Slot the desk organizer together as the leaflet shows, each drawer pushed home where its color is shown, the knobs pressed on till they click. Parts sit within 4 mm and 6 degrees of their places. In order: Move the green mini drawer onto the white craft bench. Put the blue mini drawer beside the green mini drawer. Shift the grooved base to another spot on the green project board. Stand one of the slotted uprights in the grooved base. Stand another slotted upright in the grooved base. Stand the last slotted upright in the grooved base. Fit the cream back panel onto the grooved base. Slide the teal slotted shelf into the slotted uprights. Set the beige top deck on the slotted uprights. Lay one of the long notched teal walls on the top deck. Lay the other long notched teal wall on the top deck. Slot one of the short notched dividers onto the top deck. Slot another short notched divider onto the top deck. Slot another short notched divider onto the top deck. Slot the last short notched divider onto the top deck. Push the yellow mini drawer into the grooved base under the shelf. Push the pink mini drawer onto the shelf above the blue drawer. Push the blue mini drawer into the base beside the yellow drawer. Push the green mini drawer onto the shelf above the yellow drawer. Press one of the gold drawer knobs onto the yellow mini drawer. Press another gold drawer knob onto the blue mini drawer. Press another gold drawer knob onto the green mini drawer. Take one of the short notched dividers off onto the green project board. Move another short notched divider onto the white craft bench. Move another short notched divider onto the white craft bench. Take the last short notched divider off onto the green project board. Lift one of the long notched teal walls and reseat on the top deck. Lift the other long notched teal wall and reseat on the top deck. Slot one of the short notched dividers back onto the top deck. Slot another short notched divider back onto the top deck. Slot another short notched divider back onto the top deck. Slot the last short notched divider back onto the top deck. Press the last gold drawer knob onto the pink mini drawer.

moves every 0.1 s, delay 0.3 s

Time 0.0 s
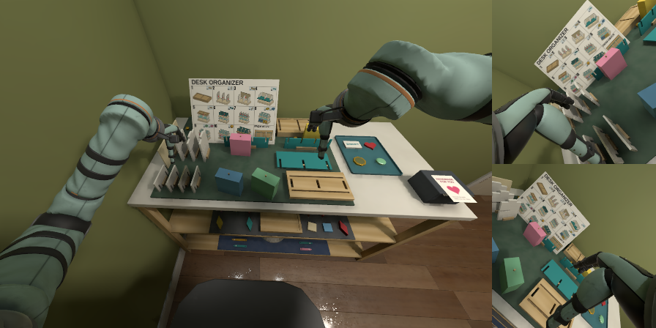C549 R541566326500600500505500600081t513490603i518589604m503589605e610524276 L443591347500600500494500400081t513510603i518411604m503411605e396591284

R500499499 L500498499
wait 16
L499499498 B500499500
L497499498 B501497500
L495498497 B502495500
L494498497 B502494500
L493498497 B503492500
L491498496 B503491500
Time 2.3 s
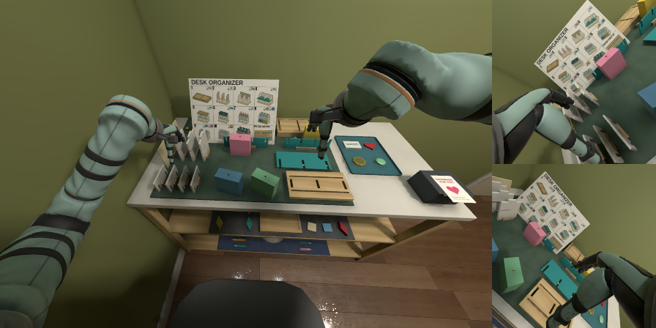C549 R541566326500600500505500600081t513490603i518589604m503589605e610524276 L442591347500600500494500400081t513510603i518411604m503411605e396591284

L490499496 B503490500
L489498495 B504488500
L488498495 B505487500
L487498495 B505486500
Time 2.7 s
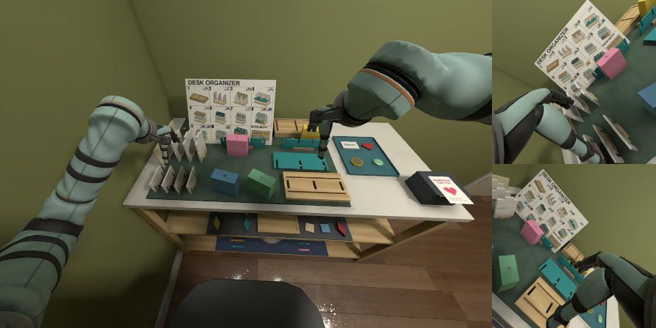C549 R541566326500600500505500600081t513490603i518589604m503589605e610524276 L439591346500600500494500400081t513510603i518411604m503411605e393591281

L486499495e495504491 B504486499
L486499495 B504485499
L485498494 B505485500
L485498494 B506485500
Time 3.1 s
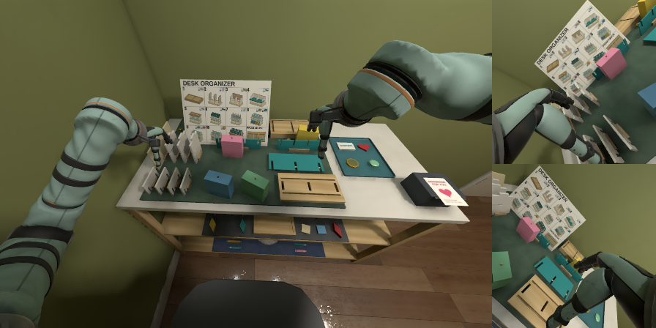C549 R541566326500600500505500600081t513490603i518589604m503589605e610524276 L433591344500600500494500400081t513510603i518411604m503411605e390591278

L485499495 B505485500
L485499495 B505485500
L486498494 B505485500
L486498494e497503493 B505486500
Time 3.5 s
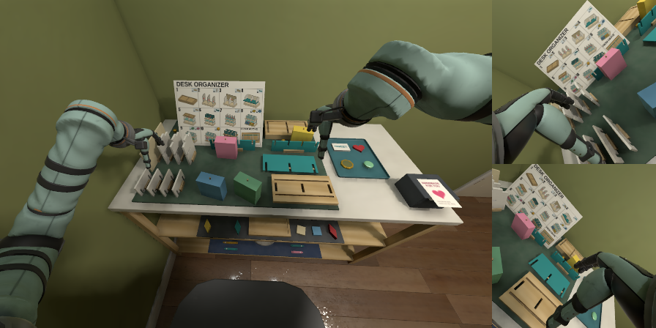C549 R541566326500600500505500600081t513490603i518589604m503589605e609524276 L426591342500600500494500400081t513510603i518411604m503411605e386592273

L487499495 B504487500
L488499496 B504488500
L489498496 B504489500
L491498496 B503490500
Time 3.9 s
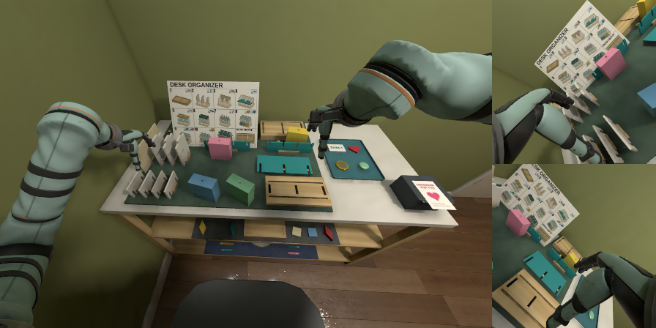C549 R541566326500600500505500600081t513490603i518589604m503589605e609524275 L419591340500600500494500400081t513510603i518411604m503411605e383592269

L492499496 B502492500
R500498498 L493499496 B502494500
L494498497 B502495500
B501496500
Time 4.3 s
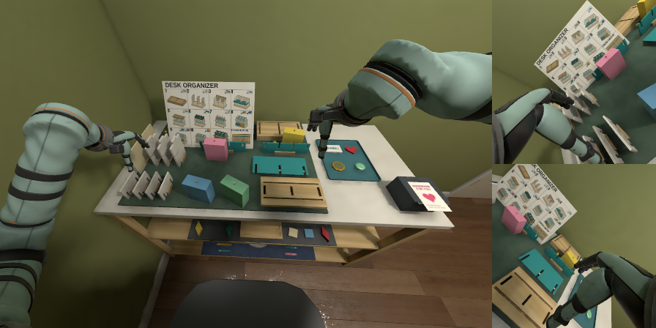C549 R541566326500600500505500600081t513490603i518589604m503589605e610524275 L415591339500600500494500400081t513510603i518411604m503411605e382592266

L499499499
hold
hold
hold
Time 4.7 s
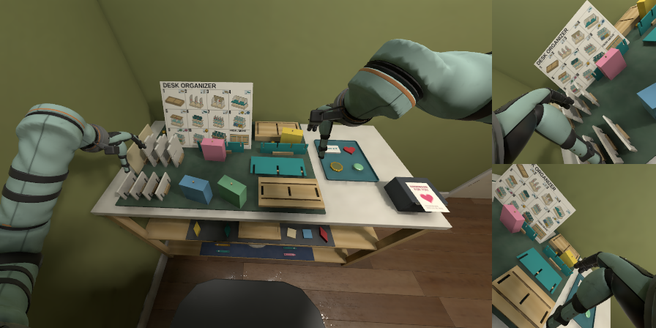C549 R541566326500600500505500600081t513490603i518589604m503589605e610524276 L413591338500600500494500400081t513510603i518411604m503411605e381592265

hold
hold
hold
Rt500497499i500504498m500502499
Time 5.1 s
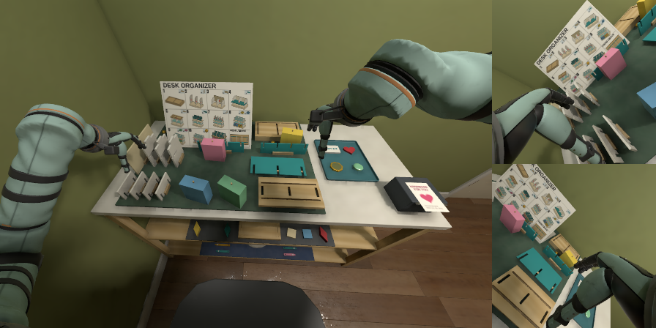C549 R541566326500600500505500600081t513490603i518589604m503589605e610524276 L413591338500600500494500400081t513510603i518411604m503411605e381592265

Rt500490495i500512494m500508496
Rt499484491i500517489m500514492
Rt499483488i500518487m500514490
Ri500513490m500513490
Rt499494494i500508492m500509493
Ri500503496
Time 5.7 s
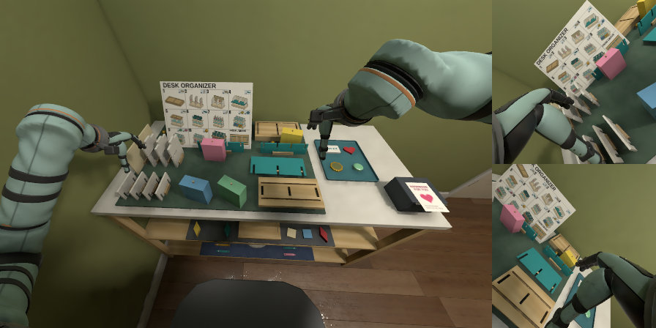C549 R541566326500600500505500600081t512480599i518597601m503597601e610524276 L413591338500600500494500400081t513510603i518411604m503411605e381592265

hold
Rt502499499
R499500498499500501500
R495502497497502504500
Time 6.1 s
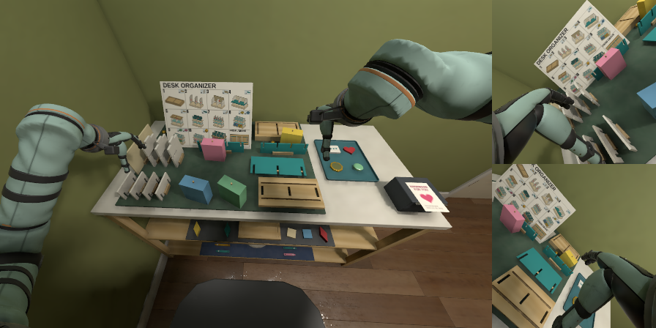C549 R541566326500600500505500600081t511469590i518610590m503610592e610524276 L413591338500600500494500400081t513510603i518411604m503411605e381592265

R490505495494503509500e498503503
R485507494491505513500e498503504
R480508492487507517500e497506506
R474508489484510521500e496506507
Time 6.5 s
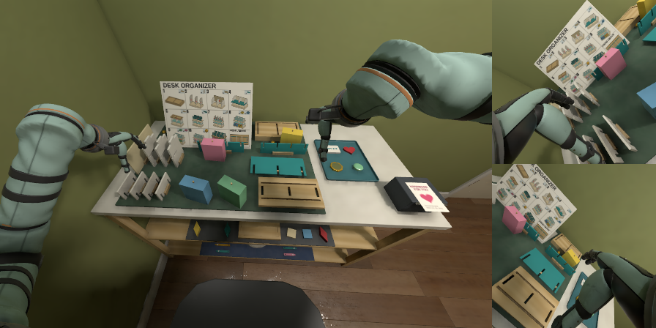C549 R539567325495600497507504600081t513469589i518610589m503611591e610525276 L413591338500600500494500400081t513510603i518411604m503411605e381592265

R469508487480513524500e495510509
R465504487475517527500e495510509
R461500488470521530500e494511509
R458493490466525533500e494513510
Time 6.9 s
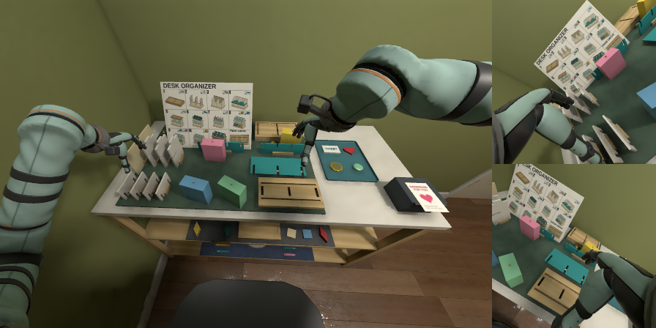C549 R528571321467592479515527595081t513469589i518610589m503611591e609527279 L413592339500600500494500400081t513510603i518411604m503411605e382593265

R458487494461529534500e494515510
R460481501454533534500e493518511
R462476511448536533500e493519511
R467474523443538533500e491519511
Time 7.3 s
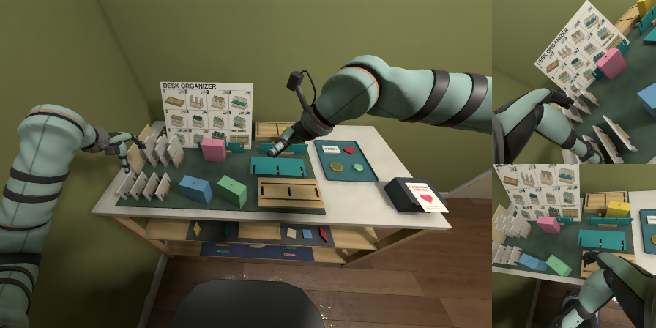C549 R509570317421550464519575564081t513469589i518610589m503611591e606531283 L413592339500600500494500400081t513510603i518411604m503411605e382593265

R474474533439539532500e491520510
R480477540436538533500e490524510
R485480543438536535500e489527510
R489485545442535535500e487531510
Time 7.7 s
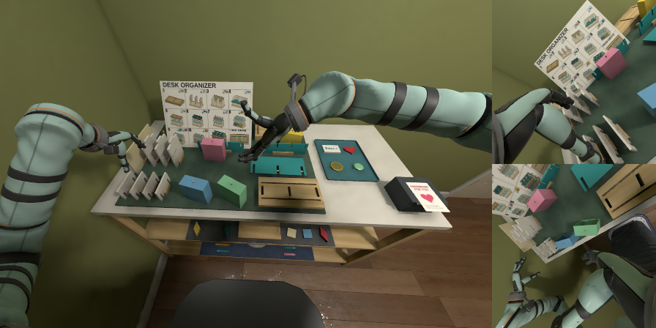C549 R492557325401487504486598485081t513469589i518610589m503611591e602538288 L413591338500600500494500400081t513510603i518411604m503411605e381592265

R494495543445534534500e486534509
R499508538446533530500e485533507
R503525531446531524500e483533506
R503536520446529520500e481531505
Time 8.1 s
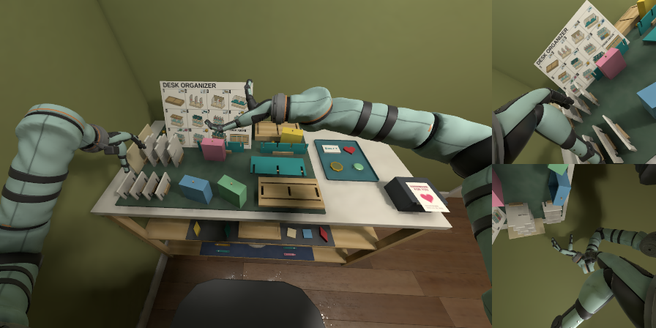C549 R487550347434477572425534443081t513469589i518610589m503611591e597548293 L413591338500600500494500400081t513510603i518411604m503411605e381592265

R500546508447526515500e480528505
R498551495449523511500e479525504
R497551483451519507500e480523503
R496547474455516503500e481519502
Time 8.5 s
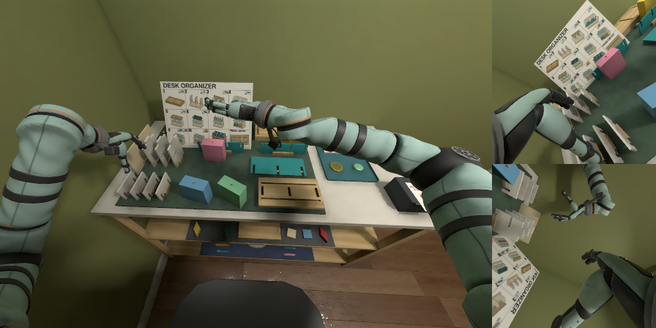C549 R489565360474532591406469484081t513469589i518610589m503611591e590561296 L413591338500600500494500400081t513510603i518411604m503411605e382593265

R496541468460512499500e481517502
R496534465464509497500e483514501
R497527465469507496500e485512500
R498520468475505496500e487510499
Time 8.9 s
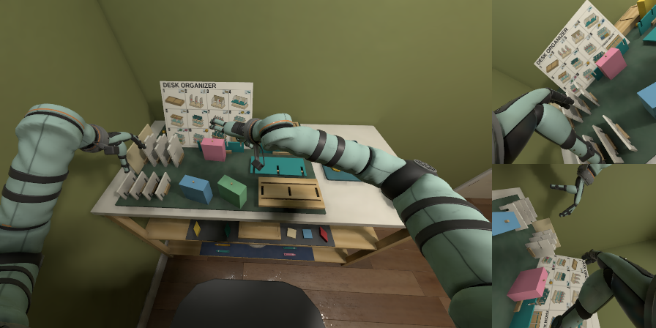C549 R487588351489584553412467535081t513469589i518610589m503611591e582571297 L413591338500600500494500400081t513510603i518411604m503411605e382592265

R499514472480503496500e489508499
R500509478485501496500e491506500
R501505484490501497500e494504500
R501502491494500498500e496503500
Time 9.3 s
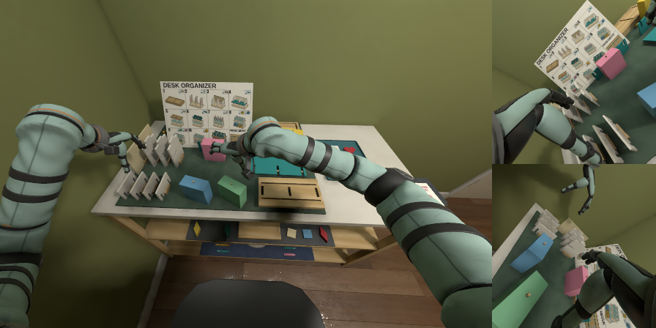C549 R486601336496599513416490553081t513469589i518610589m503611591e576577297 L413591338500600500494500400081t513510603i518411604m503411605e382592265

R501499496e498501500
R501498498500500500500
R501498499
hold
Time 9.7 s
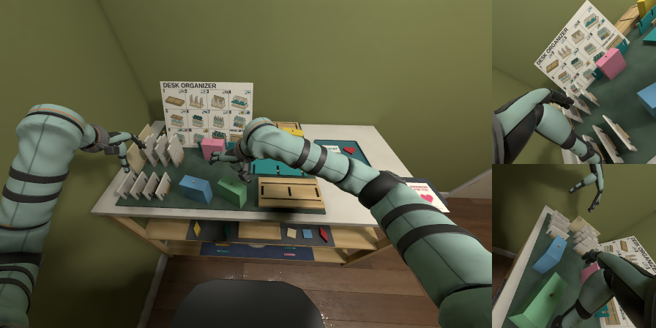C549 R485603330500600500416500554081t513469589i518610589m503611591e573579297 L413591338500600500494500400081t513510603i518411604m503411605e382592265

hold
hold
R501498499
R502497498
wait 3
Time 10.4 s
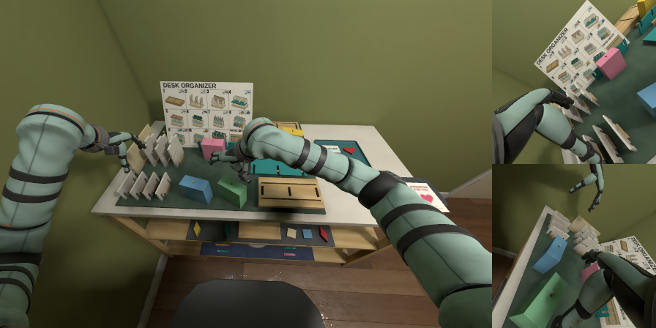C549 R485603330500600500416500554081t513469589i518610589m503611591e573579297 L413591338500600500494500400081t513510603i518411604m503411605e382592265

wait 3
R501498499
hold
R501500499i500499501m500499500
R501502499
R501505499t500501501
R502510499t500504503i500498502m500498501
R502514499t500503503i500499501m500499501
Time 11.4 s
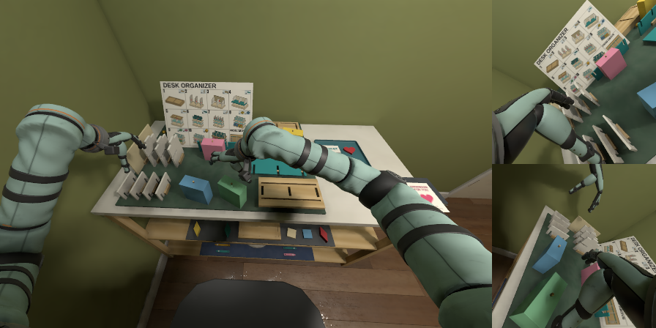C549 R486603330500600500416500554081t513469589i518610590m503611591e573579296 L413591338500600500494500400081t513510603i518411604m503411605e382592265

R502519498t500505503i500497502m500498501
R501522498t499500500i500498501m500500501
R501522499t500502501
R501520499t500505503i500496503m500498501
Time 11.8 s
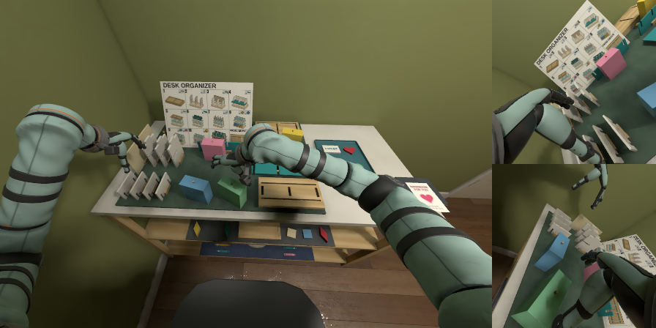C549 R486608330500600500416500554081t513471591i518608591m503609592e573582295 L413591338500600500494500400081t513510603i518411604m503411605e382592265

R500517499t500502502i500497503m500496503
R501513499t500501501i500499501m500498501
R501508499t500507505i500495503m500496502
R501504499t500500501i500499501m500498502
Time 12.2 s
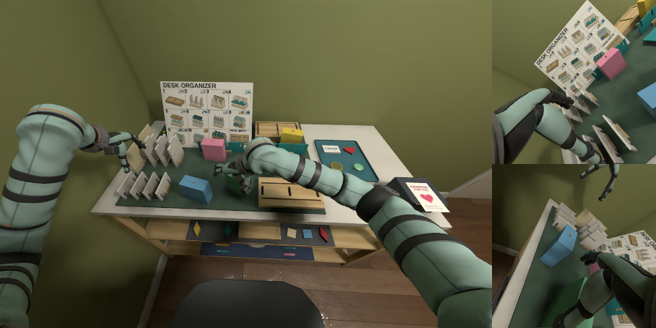C549 R486618330500600500416500554081t513474593i518606593m503608593e573588292 L413591338500600500494500400081t513510603i518411604m503411605e382592265

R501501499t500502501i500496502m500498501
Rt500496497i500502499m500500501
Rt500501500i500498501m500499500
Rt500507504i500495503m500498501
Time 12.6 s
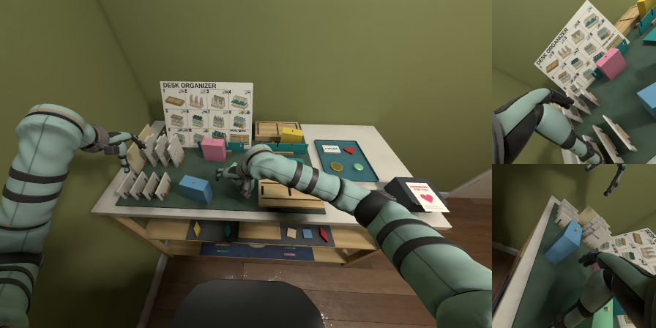C549 R486623330500600500416500554081t513479597i517601596m503604595e573590291 L413591338500600500494500400081t513510603i518411604m503411605e382592265

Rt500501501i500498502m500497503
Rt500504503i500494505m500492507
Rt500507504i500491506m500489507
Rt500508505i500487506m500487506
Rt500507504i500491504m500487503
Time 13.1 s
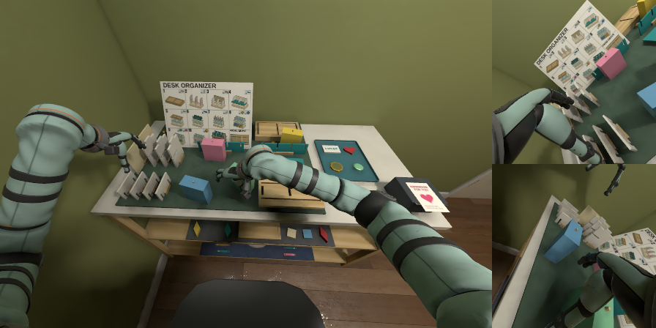C549 R486623330500600500416500554081t513481598i517598598m503602596e573590291 L413591338500600500494500400081t513510603i518411604m503411605e382592265

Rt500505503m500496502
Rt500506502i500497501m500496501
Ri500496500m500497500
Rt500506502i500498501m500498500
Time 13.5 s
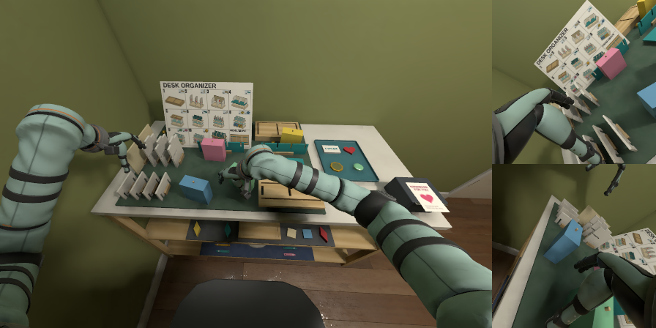C549 R486623330500600500416500554081t513488603i517587605m503588605e573590291 L413591338500600500494500400081t513510603i518411604m503411605e382592265

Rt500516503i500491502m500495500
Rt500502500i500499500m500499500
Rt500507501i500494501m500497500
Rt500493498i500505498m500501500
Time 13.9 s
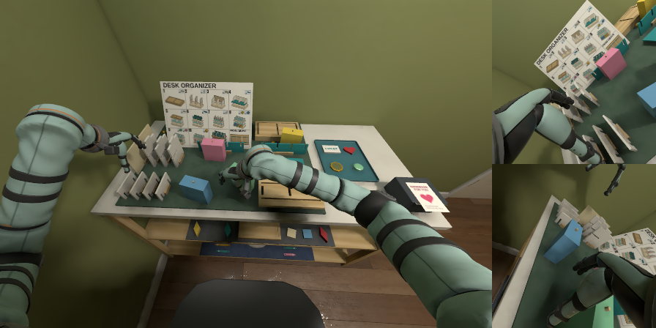C549 R486623330500600500416500554077t513494605i517583606m503584605e573590291 L413591338500600500494500400081t513510603i518411604m503411605e382592265

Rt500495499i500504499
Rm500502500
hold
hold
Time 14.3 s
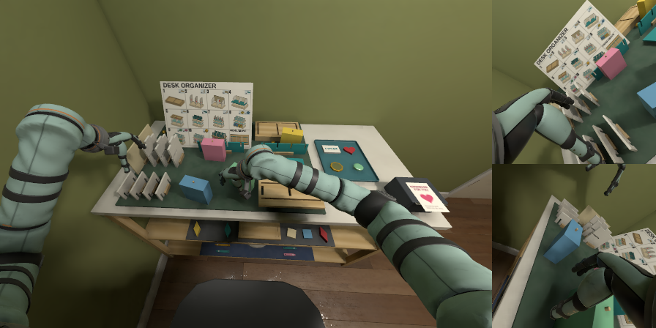C549 R486623330500600500416500554067t513501606i517579606m504581605e573590291 L413591338500600500494500400081t513510603i518411604m503411605e382592265

R501495498t500497499i500503500m500503500
R501490498t500496499m500504500
R501482499t500492497i500507497m500509498
R501477500t500496499i500502500m500502500
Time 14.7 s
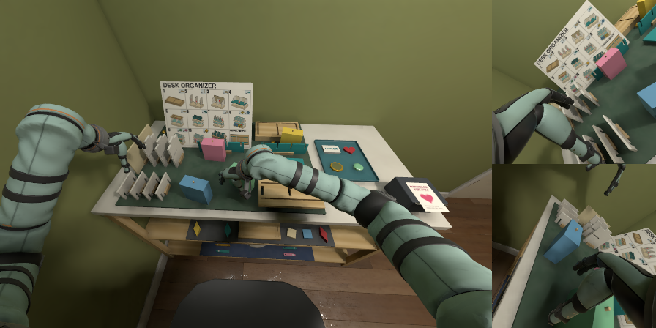C549 R486623330500600500416500554076t513495605i517584605m503583605e573590291 L413591338500600500494500400081t513510603i518411604m503411605e382592265

R502478504500501501500t500494497i500506497m500505498
R505482508t500495498i500505498m500505498
R509488514500501500500t500491495i500510494m500510494
R511493519t501493496i500503498m500504498
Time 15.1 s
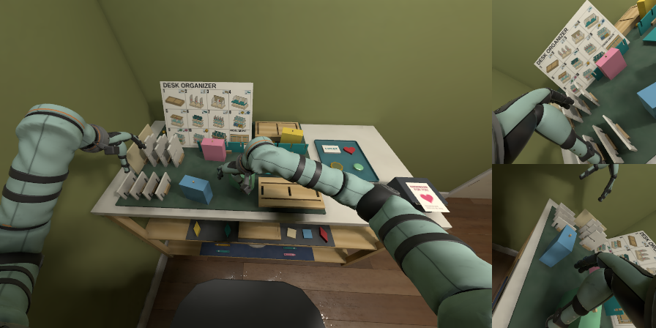C549 R486615330500600500416500554081t513489603i517589604m503589605e574587293 L413591338500600500494500400081t513510603i518411604m503411605e382592265

R513496522500501500500t500494496i500506496m500506496
R513498522500502500500m500504498
R511502517t499492494i500510493m500509493
R508506511t500490493i500511492m500511492
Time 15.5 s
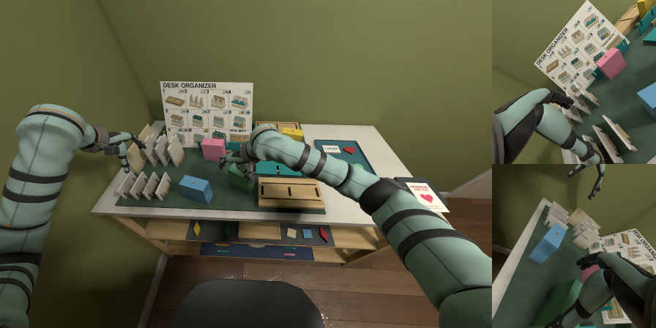C549 R490611337500600500417500556081t513481599i517596600m503597601e575583294 L413591338500600500494500400081t513510603i518411604m503411605e382592265

R504511504t500492493i500509493
R501514499
R500515498
R501514499
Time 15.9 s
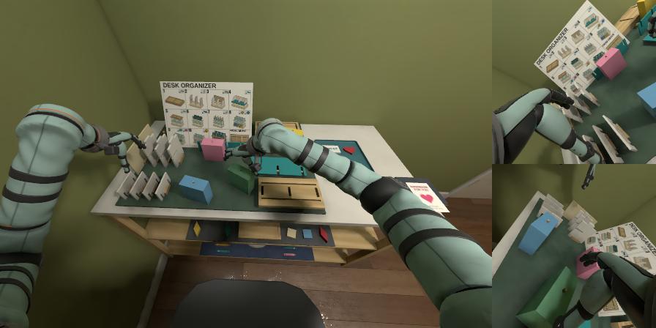C549 R494613344499600500418500557081t513471592i518607592m503608593e575582294 L413591338500600500494500400081t513510603i518411604m503411605e382592265

R502511499
R501506499
R501502499
R501500499
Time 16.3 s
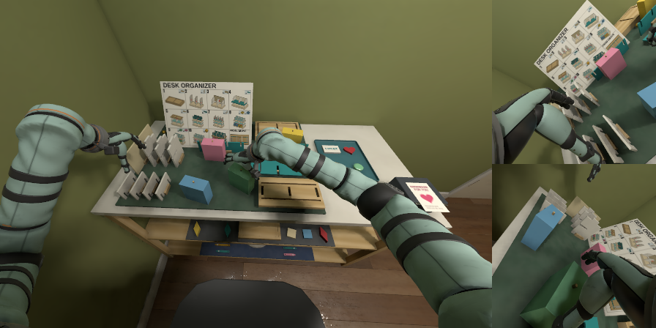C549 R494620344500600500418500557081t513469589i518610590m503610591e575586293 L413591338500600500494500400081t513510603i518411604m503411605e382592265

hold
hold
hold
hold
hold
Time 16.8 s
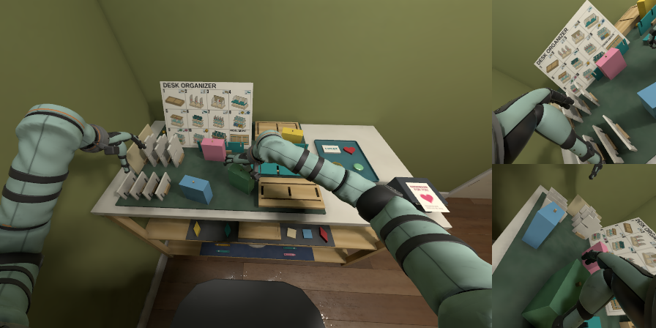C549 R494622344500600500418500557081t513469589i518610590m503610591e575587292 L413591338500600500494500400081t513510603i518411604m503411605e382592265

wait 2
R502497500t500502502i500497502m500497502
R502495500t500507506i500491506m500492506
Rt500511509i500488509m500488509
Rt500510507i500489508m500488508
Rt500507504i500489507m500488507
Rt500504503i500489507m500488506
Rt500504502i500489505m500490504
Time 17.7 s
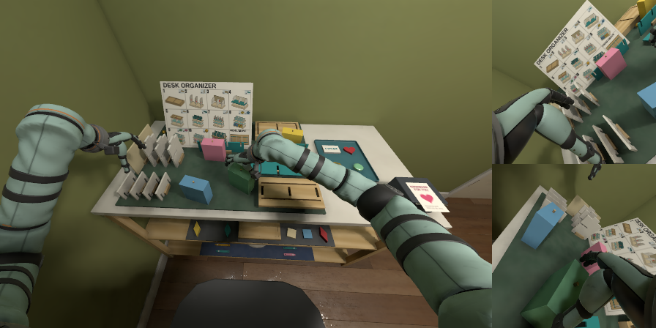C549 R494621344500600500418500557081t513475595i518603595m503603597e575586292 L413591338500600500494500400081t513510603i518411604m503411605e382592265

Rt500504503i500502499m500496502
Rt500498498i500499500m500502499
Rt500499498i500497501m500501499
R501499500
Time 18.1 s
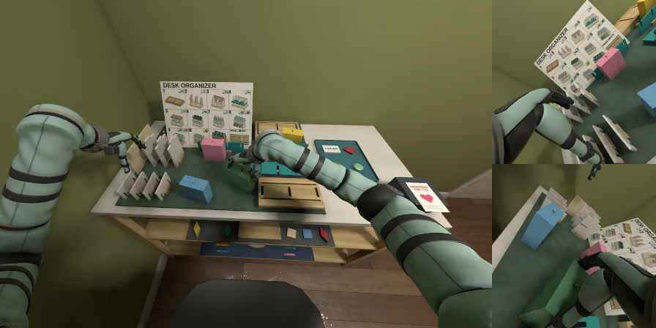C549 R494621344500600500418500557081t513482600i518591603m503589605e575586292 L413591338500600500494500400081t513510603i518411604m503411605e382592265

Rt500501500i500495502m500498501
hold
Ri500497501
Rt500502501m500498501
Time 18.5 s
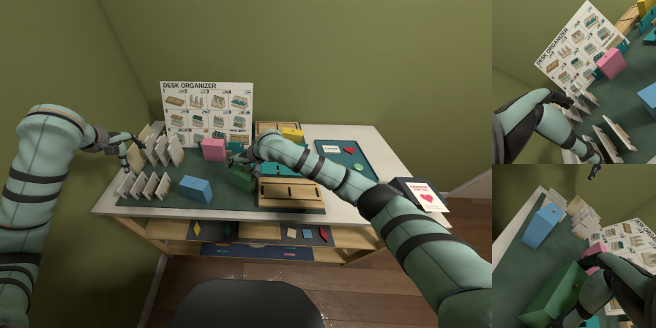C549 R494621345500600500418500557081t513481598i518590603m503590604e575586292 L413591338500600500494500400081t513510603i518411604m503411605e382592265

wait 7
Rt499504502i500496502
R501497499
R501495499
R501493499t500503501
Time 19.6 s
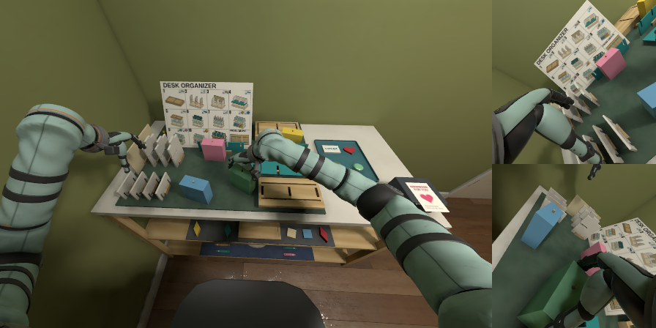C549 R494621345500600500418500557081t513481598i518589604m503588606e575586293 L413591338500600500494500400081t513510603i518411604m503411605e382592265

R501490499
R501486499t501503501m500498500
R501483498
R501482498t500501501i500498501m500499500
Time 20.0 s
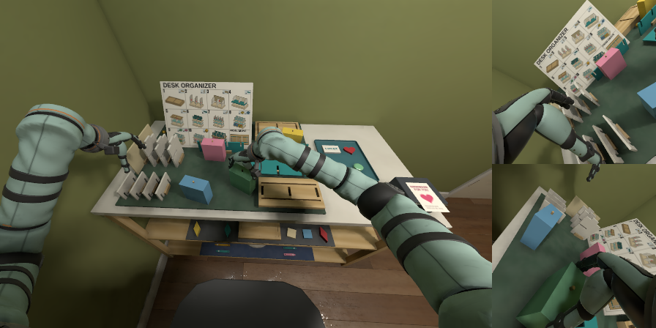C549 R494619345500600500418500557081t513483599i518588605m503588606e575585293 L413591338500600500494500400081t513510603i518411604m503411605e382592265

R500482499t500502501i500498501
R501503499
Rt500502500i500498500
hold
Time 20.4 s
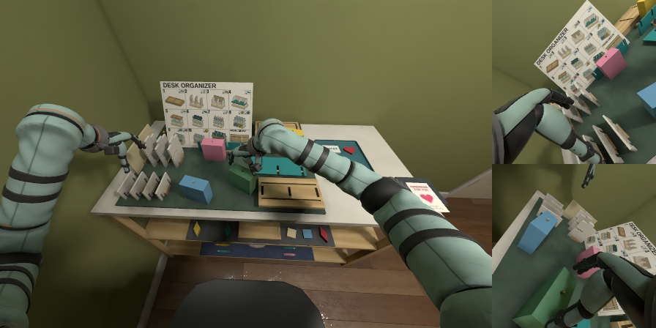C549 R494612345500600500418500557081t513485600i518584606m503586606e576582294 L413591338500600500494500400081t513510603i518411604m503411605e382592265

hold
hold
Rt500491495i500507498
Rt500495499
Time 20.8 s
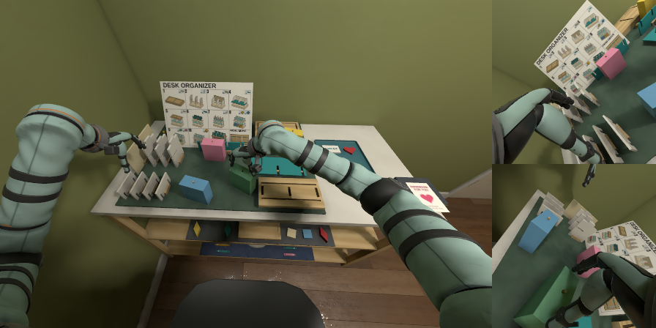C549 R494614344500600500418500557081t513487601i518579607m503586606e575583294 L413591338500600500494500400081t513510603i518411604m503411605e382592265

Rt500500501
Rt500502502
hold
hold
Rt500494497i500502500
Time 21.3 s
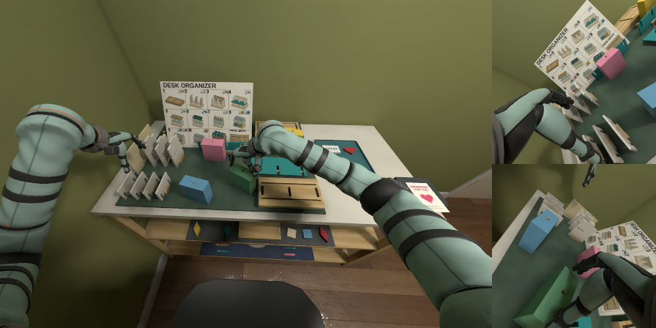C549 R494614345500600500418500557081t513483600i517582606m503586606e575583294 L413591338500600500494500400081t513510603i518411604m503411605e382592265

Rt500496497i500499500m500498500
Rt500498498i500497501m500497500
hold
hold
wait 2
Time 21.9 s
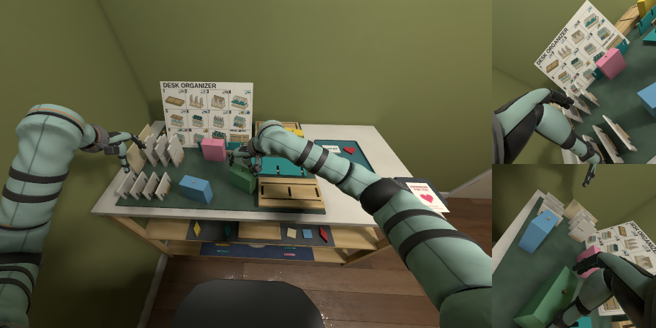C549 R494614345500600500418500557081t513480598i517582606m503584606e575583294 L413591338500600500494500400081t513510603i518411604m503411605e382592265

hold
hold
hold
hold
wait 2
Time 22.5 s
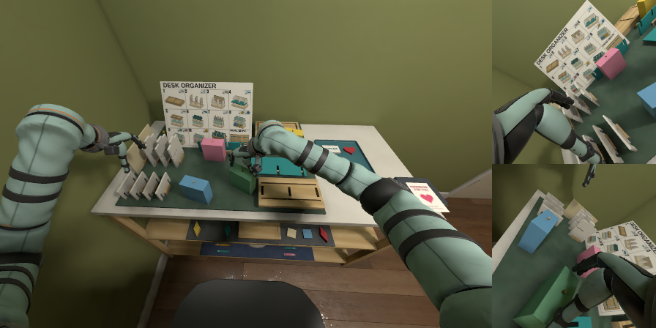C549 R494614345500600500418500557081t513481598i517580607m503583606e575583294 L413591338500600500494500400081t513510603i518411604m503411605e382592265

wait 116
Rt499500501i500501500
Rt498503503i500504499m500502500
Rt500506504i500507498m500504500
Rt500507504i500508498m500506500
hold
